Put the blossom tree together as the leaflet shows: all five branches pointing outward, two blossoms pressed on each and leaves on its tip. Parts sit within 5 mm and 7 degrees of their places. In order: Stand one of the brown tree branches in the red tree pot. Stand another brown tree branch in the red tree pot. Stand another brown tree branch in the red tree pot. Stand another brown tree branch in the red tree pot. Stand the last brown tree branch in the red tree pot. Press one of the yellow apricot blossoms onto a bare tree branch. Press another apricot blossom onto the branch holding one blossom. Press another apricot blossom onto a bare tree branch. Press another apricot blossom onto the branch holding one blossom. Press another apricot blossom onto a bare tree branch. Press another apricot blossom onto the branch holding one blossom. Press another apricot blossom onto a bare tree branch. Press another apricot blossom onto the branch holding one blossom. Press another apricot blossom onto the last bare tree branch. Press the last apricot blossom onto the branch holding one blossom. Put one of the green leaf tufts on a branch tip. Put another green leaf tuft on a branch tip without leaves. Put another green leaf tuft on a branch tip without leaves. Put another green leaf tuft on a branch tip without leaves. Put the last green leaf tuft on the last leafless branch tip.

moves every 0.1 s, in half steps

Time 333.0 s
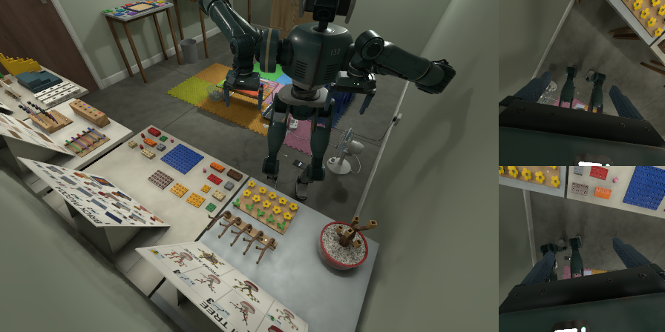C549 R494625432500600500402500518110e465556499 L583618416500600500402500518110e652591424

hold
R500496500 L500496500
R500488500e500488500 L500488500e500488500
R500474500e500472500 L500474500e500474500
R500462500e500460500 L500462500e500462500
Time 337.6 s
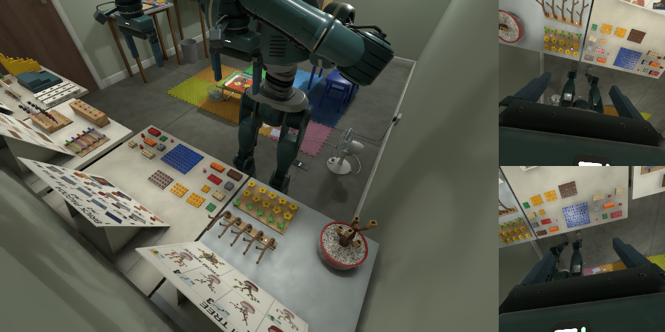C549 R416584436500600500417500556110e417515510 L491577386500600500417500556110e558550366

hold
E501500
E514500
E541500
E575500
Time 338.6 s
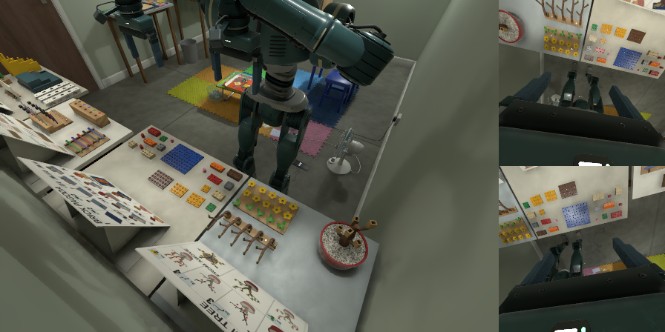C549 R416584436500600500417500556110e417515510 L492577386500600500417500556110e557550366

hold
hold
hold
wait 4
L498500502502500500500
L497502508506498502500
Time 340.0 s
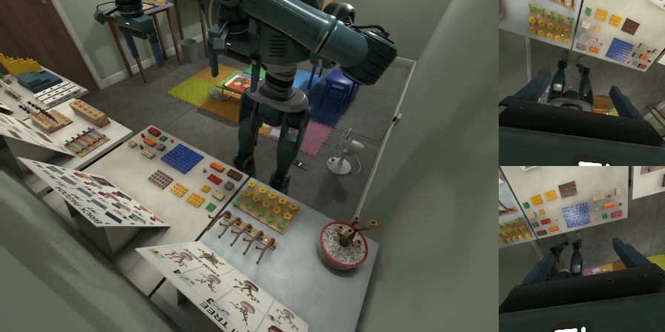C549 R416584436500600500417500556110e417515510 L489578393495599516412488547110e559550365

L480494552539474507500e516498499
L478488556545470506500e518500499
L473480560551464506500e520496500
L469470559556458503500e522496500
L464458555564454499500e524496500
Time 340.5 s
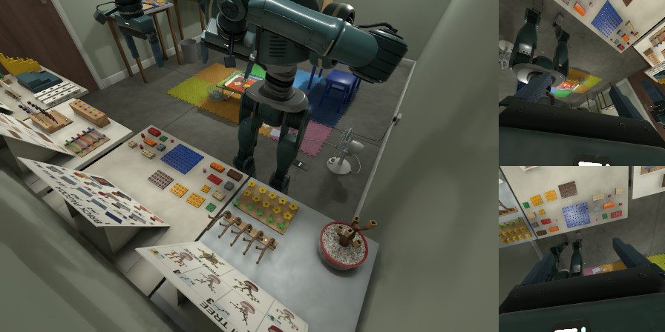C549 R416584436500600500417500556110e417515510 L482574409480583552404472509110e564549365

L460446547570448496500e526496500
L452434532576442492500e528498500
L447426514581438487500e528496502
L441420489587434483500e530498502
L437420463593430478500e530500502
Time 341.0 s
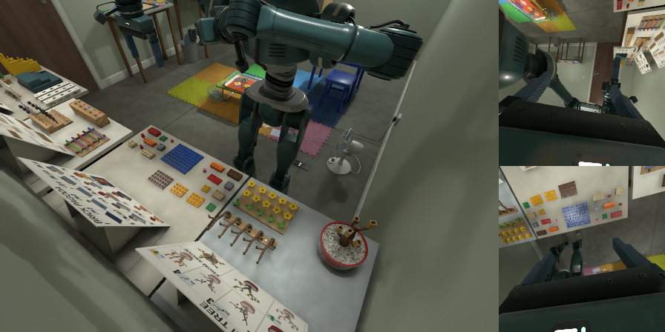C549 R416584436500600500417500556110e417515510 L469556416450539577416500446110e571547365

L436424433598428476500e532502501
L442436402602426472500e532500503
L447454372608426469500e534502503
L460478349610424471500e532504503
L476508331612424471500e535502505
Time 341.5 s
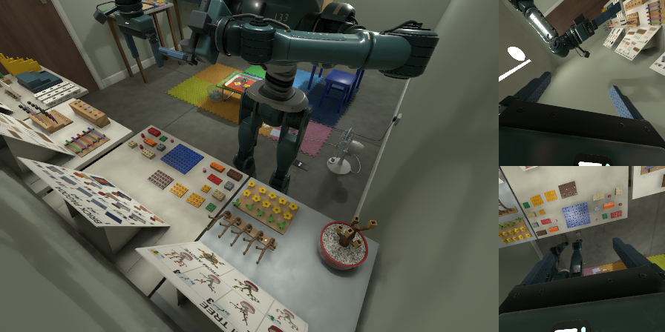C549 R416584436500600500417500556110e417515510 L453541387410498543471578444110e579547366

L499538321614422471500
L521568318616422470500
L546598330616422470500
L570622350612420473500e531502508
L592638374608420473500
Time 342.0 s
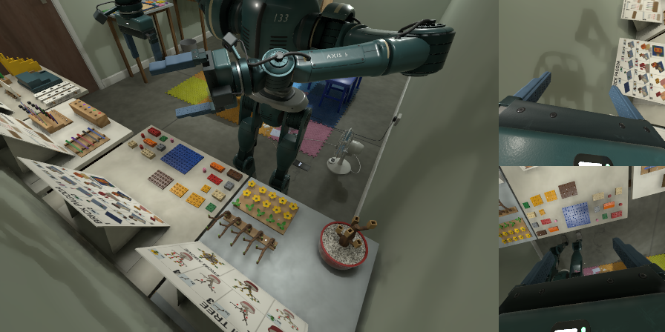C549 R416584436500600500417500556110e417515510 L460561341404517476506592539110e587547368

L609652405606420473500
L619650438600422474500e529504508
L627638463586426473500e525502508
L632612475568434470500
L631590485556442469500
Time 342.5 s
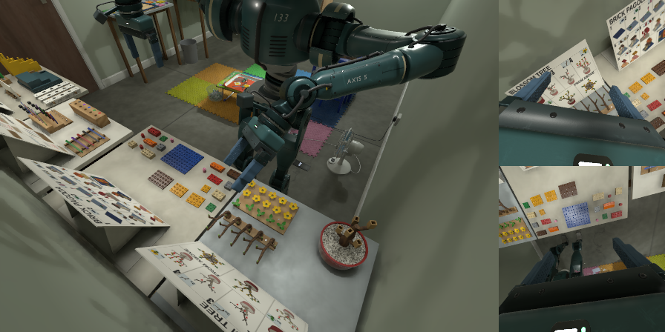C549 R416584436500600500417500556110e417515510 L492599325442569457474534590110e595549370

L626576498550448470500
L615564513546454470500
L606554525544458472500
L597544532540462475500
L585534535536468477500
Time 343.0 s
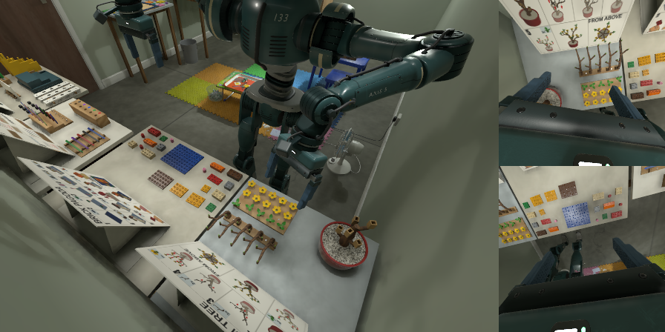C549 R416584436500600500417500556110e417515510 L523615329479595475442508581110e602551372

L571524536532474479500
L561518535529478482500
L551514530523482486500
L540510525517486489500
L529504516513492491500
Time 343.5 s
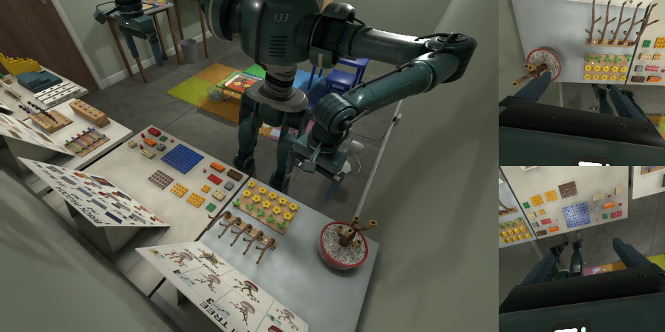C549 R416584436500600500417500556110e417515510 L539620337497600496428500569110e606553374

L519500507507496493500
L510500501
hold
hold
hold
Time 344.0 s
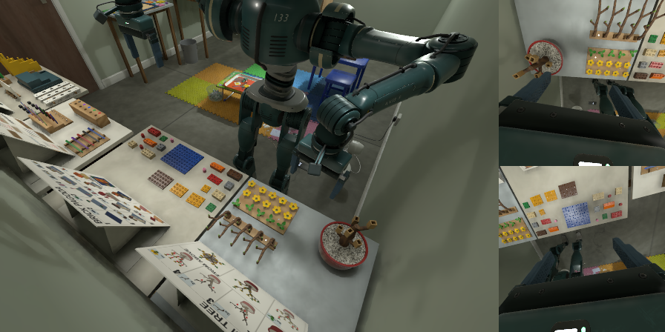C549 R416584436500600500417500556110e417515510 L542620338500600500426500568110e607554374

L502482500500504500460
L510464497500512500460
L531458487500526500460
L557466479500540500460
L572492474500556498460e536508523
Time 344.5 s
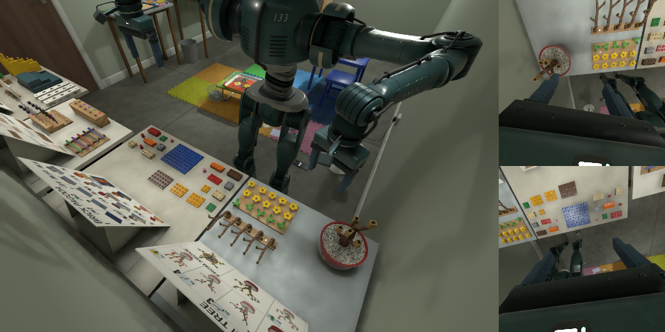C549 R416584436500600500417500556110e417515510 L550612335500600500444500583077e611554376

L578520472500568498460
L568544472500574500460
L558558475500576500460
L547566480500576498500
L537572485500576498500
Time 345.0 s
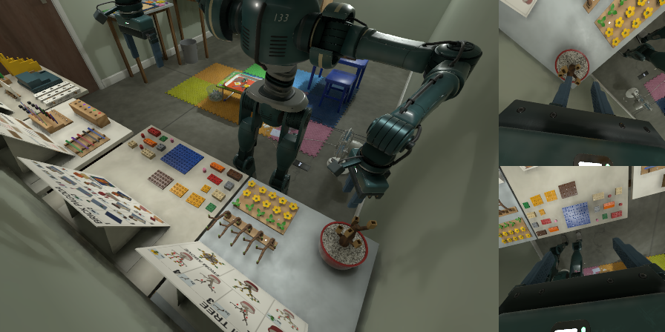C549 R416584436500600500417500556110e417515510 L566626328500600500508500600032e618559381

L529582488500576500500
L523590490498574500500
L517596493498568500500
L510596497500556500500
L504576500500536500500
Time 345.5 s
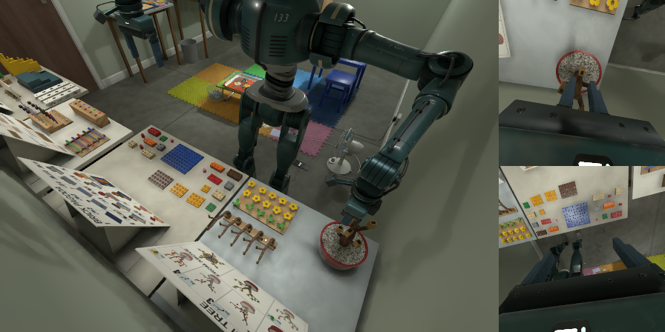C549 R416584436500600500417500556110e417515510 L570650326500600500563500578023e616565379

L502548500498516500500
L500520498
L500506500
L500500500500500500500
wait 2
L500502500
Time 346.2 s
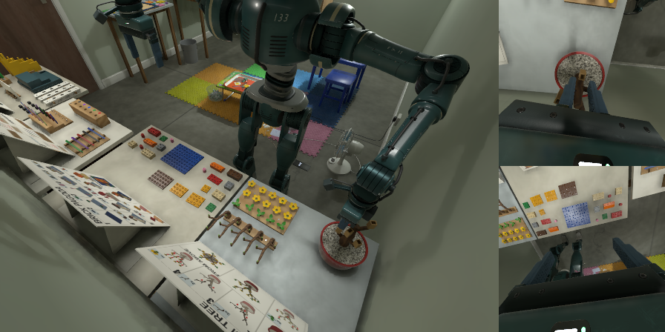C549 R416584436500600500417500556110e417515510 L570654326500600499566500575023e614566378

L500514500
L502528502502502502500
L502536502
L500538500500500500500
L498532498
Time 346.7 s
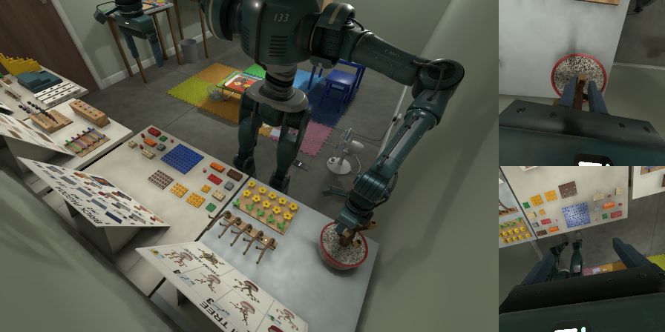C549 R416584436500600500417500556110e417515510 L570662326500600500566500575023e612568376

L500524500
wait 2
L500500500
hold
L500500500500500500476
hold
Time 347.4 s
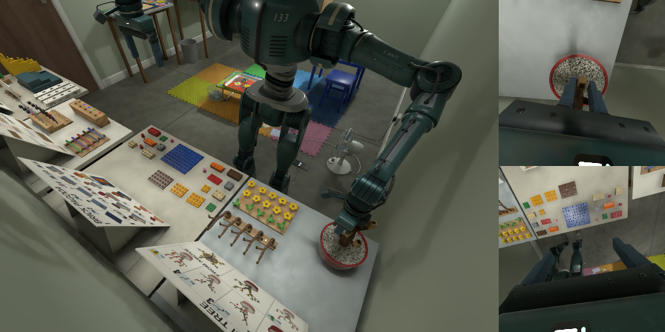C549 R416584436500600500417500556110e417515510 L570665326500600500566500575023e611569375

hold
hold
hold
L500496500
L498494500
L496490502
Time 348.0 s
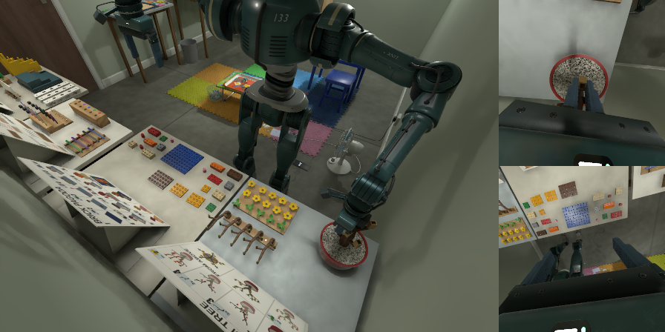C549 R416584436500600500417500556110e417515510 L570665326500600500566500575013e611569375

L491488507
L481488512
L473488516
L465488519
L463488519
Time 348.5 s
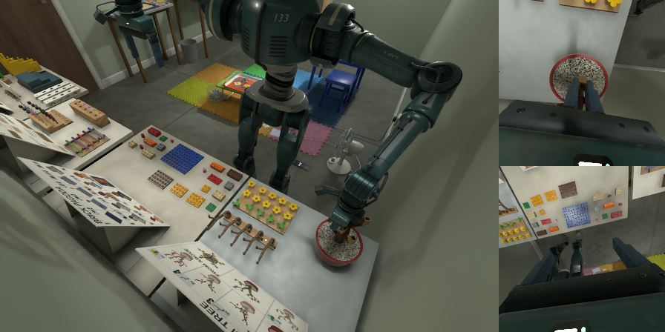C549 R416584436500600500417500556110e417515510 L566665329500600500565500576013e611569375

L465488519
L469488517
L475488514
L479488510
L486492505
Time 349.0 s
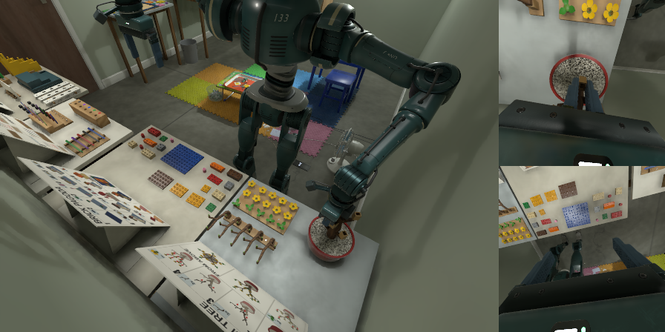C549 R416584436500600500417500556110e417515510 L562665332500600500565500576013e610569375

L488494503
L490498501
L490500501
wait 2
L500500500500500500500
hold
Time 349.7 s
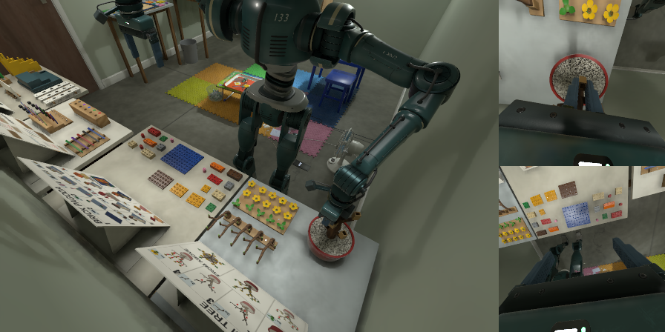C549 R416584436500600500417500556110e417515510 L562665332500600500565500576013e610569374

hold
hold
L500500500
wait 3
L500500500500500500515
L500500500500500500507
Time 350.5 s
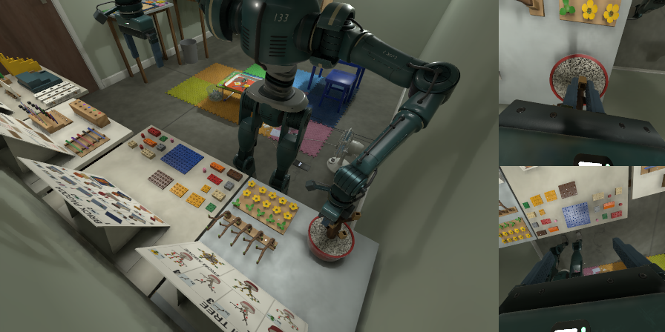C549 R416584436500600500417500556110e417515510 L562665332500600500565500576019e610569375

hold
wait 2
L498490500500502500500
L494472500
L494450502
L498436502
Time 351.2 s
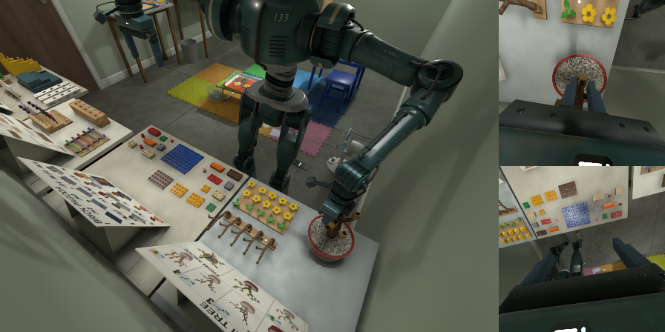C549 R416584436500600500417500556110e417515510 L561659332500600500566500575020e612568376

L490434499500492500500
L471440494500478500500
L447450488502460500500
L426462484502442500500e449480468
L420480482500430500500e437484463
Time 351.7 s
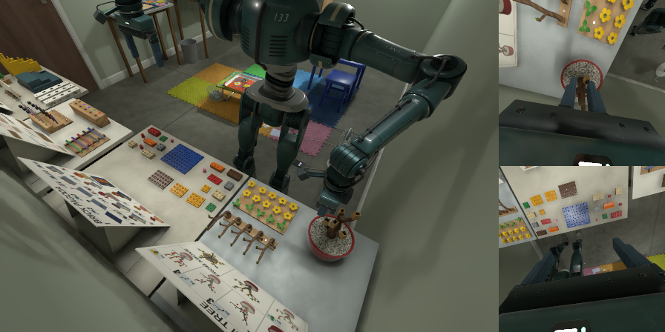C549 R416584436500600500417500556110e417515510 L551644331500600500543500590020e608564373

L420500482500426500500e433492465
L429518486500426500500e431504468
L437528485500426500500e438506475
L443536487500426500500
L445544488498426500500
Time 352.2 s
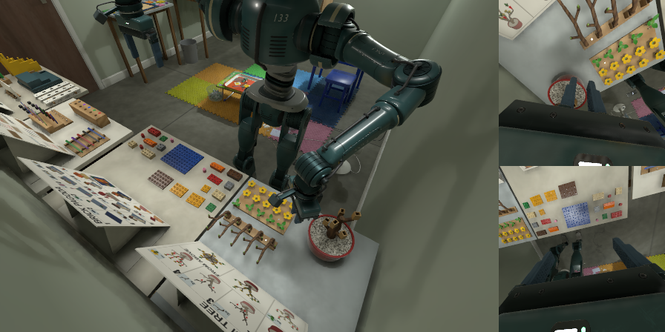C549 R416584436500600500417500556110e417515510 L533649327500600500476500597020e590565366

L449552490498426500500
L453562490498426502500
L461572491500432502500
L471582494500440500500e446542496
L482574495500456500500e458536501
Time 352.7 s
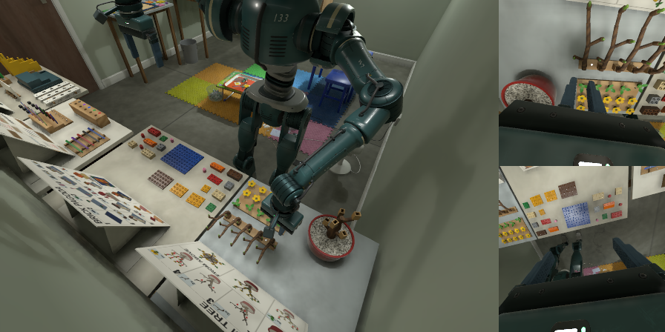C549 R416584436500600500417500556110e417515510 L521667326500600500423500564020e574574363

L492552499498476500500e476528502
L498528500e490518501
Le498504500
hold
hold
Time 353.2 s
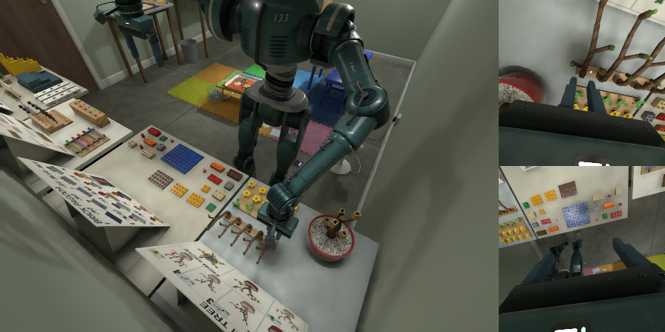C549 R416584436500600500417500556110e417515510 L520674326500600500417500555020e571578364

hold
L500510498
L500524498502500500500
L498538500
L498546500
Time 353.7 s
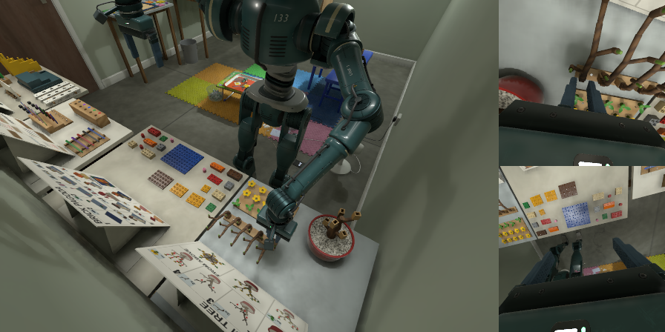C549 R416584436500600500417500556110e417515510 L520680326500600501417500555020e569582364

L500544502
L500534502
L500520500
hold
hold
hold
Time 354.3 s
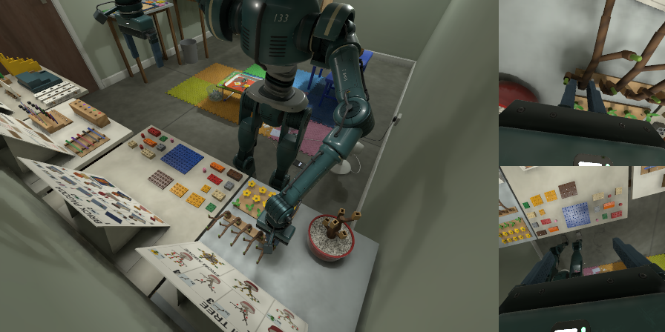C549 R416584436500600500417500556110e417515510 L520686326500600500417500556020e566587365

L502500500500500500486
hold
L500500500
hold
hold
L500488500
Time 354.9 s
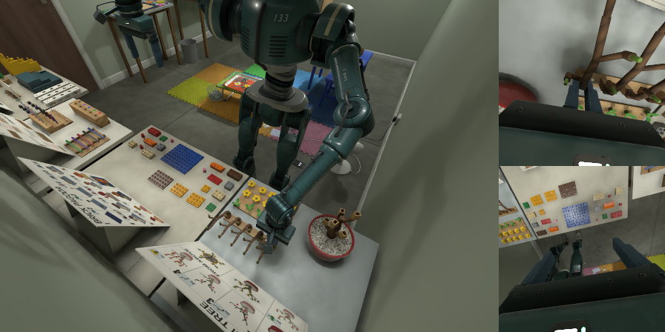C549 R416584436500600500417500556110e417515510 L520686326500600501417500556011e566587365

L500470498
L502440498500504500500
L504410500500514500500e533436489
L514394505498532500500
L531394510500556500500
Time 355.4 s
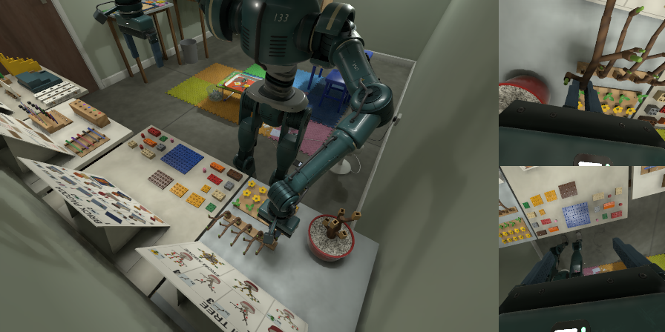C549 R416584436500600500417500556110e417515510 L521668326500600499424500565011e574575363

L545408510502570500500
L551422510502576498500
L555438510500576498500
L559448509500578500500e562472519
L565456513502578500500
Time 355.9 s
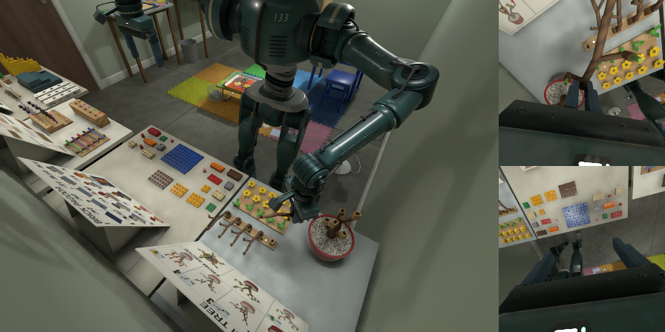C549 R416584436500600500417500556110e417515510 L535648328500600499482501598011e593565367

L569464514502576500500
L576480516500576500500
L586498517500576500500
L582522515500570500500
L569546514500560500500
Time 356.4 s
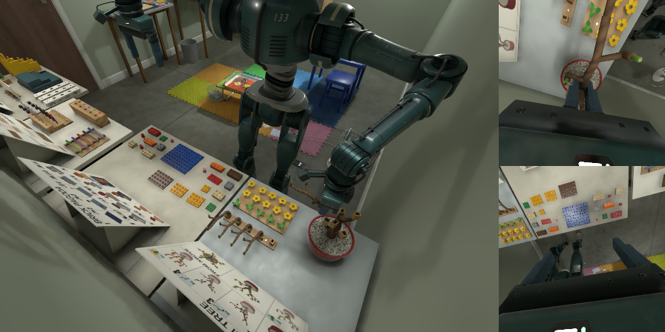C549 R416584436500600500417500556110e417515510 L555645331499600500548501588011e611565375

L547554510500542498500
L522546504500522498500
L506528502500508500500
L500512500
hold
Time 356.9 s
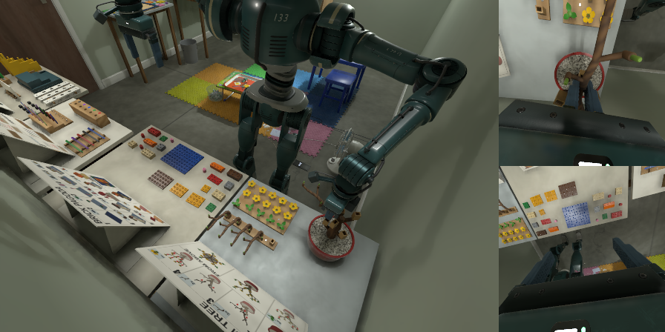C549 R416584436500600500417500556110e417515510 L561655332500600500565500576011e614568377

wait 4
L498498498
hold
hold
hold
L500502502
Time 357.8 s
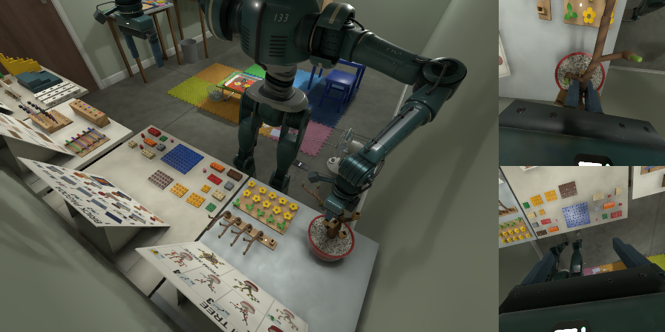C549 R416584436500600500417500556110e417515510 L561655332500600500565500576011e613568377

L500506502
L502510504
L502512502
L500514500
L500520500
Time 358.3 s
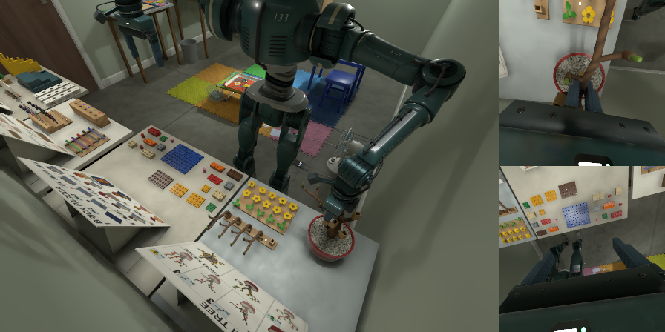C549 R416584436500600500417500556110e417515510 L561657332499600500565501576011e613568377

L500524500
L500524500
L500520500
hold
hold
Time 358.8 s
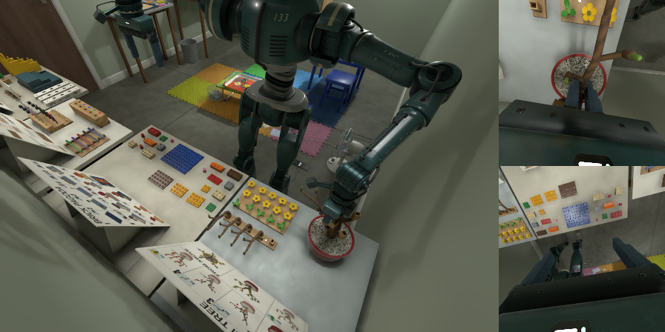C549 R416584436500600499417500556110e417515510 L561661332500600500565500576011e612570376

hold
L500502498
hold
hold
hold
L500500500
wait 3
L500500500500500500514
L500500500500500500509
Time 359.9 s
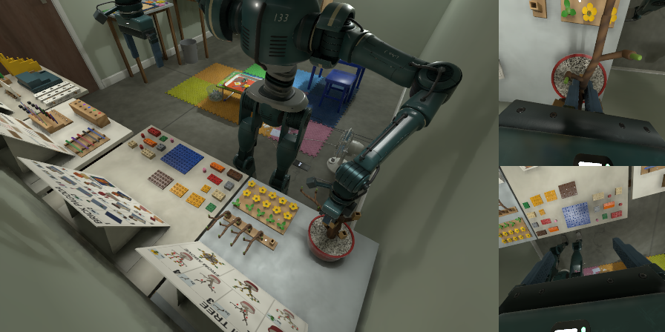C549 R416584436500600500417500556110e417515510 L561661332500600500565500576015e612570376

hold
hold
hold
L500490500
L498474500
L498456500
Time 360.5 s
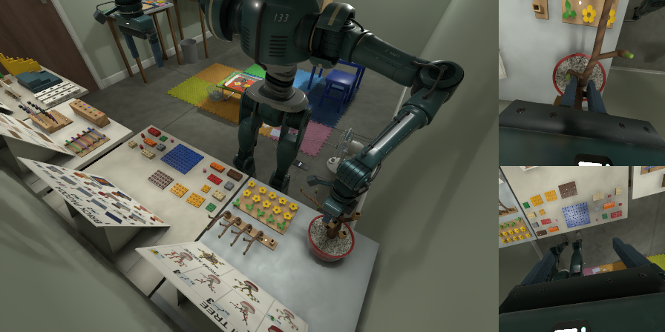C549 R416584436500600500417500556110e417515510 L561658332499600500565501576020e612569376

L498442500
L482436499500490500500
L460436499500474500500
L432450498502456498500
L411464495502438498500e441480463
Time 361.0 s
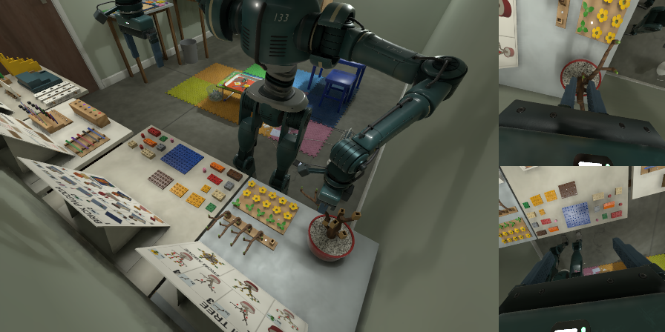C549 R416584436500600500417500556110e417515510 L551643332500600500545500589020e611566375

L405486494500428500500
L409504495500426500500
L417522497500426500500
L423532496500426500500
L427542496500426502500
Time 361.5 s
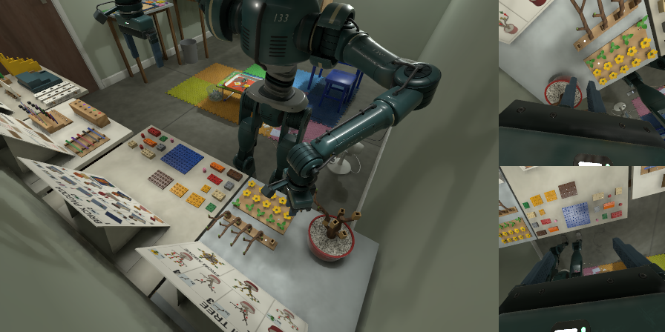C549 R416584436500600500417500556110e417515510 L528646332501600500479500598020e592566366

L429548496498426502500e428516480
L433560495498424500500
L438572497500424500500
L450584498500434500500
L462588497498446500500
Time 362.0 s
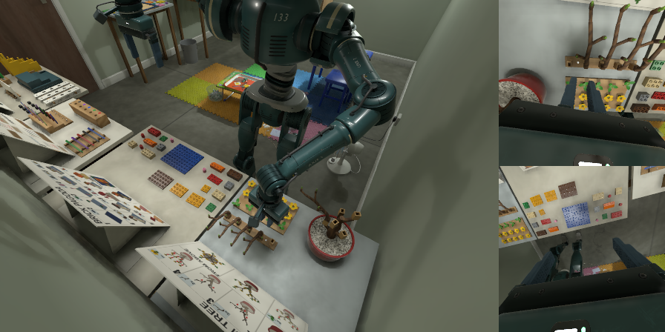C549 R416584436500600500417500556110e417515510 L512665332501600500424500565020e572574363

L478572498498466502500
L490550499500484502500e476524504
L498524498500494500500
L500508500
hold
